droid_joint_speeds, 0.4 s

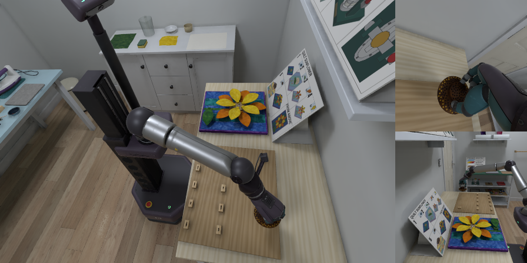R joints 55 46 40 63 -37 43 15, 641 -359 125, 0 0 -100, 87 -49 0, 28, tips 15 17 124, 14 76 126, 6 44 64, -10 41 57, -21 40 52. Torso joints 556. Base. Camera 514 -606 883, -18 60 -78, 98 16 -11

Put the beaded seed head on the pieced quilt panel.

[0.42, -0.02, 0.87, 0.38, 0.28, 0.18, -1.16, 0.87, 0.000, 0.000, 0.000, 0.000, 0.000, 0.000, 0.000, 0.003, -0.004, -0.002, 0.002, -0.002, 0.000, 0.000, 0.000, 0.000, 0.000, 0.000, 0.000]
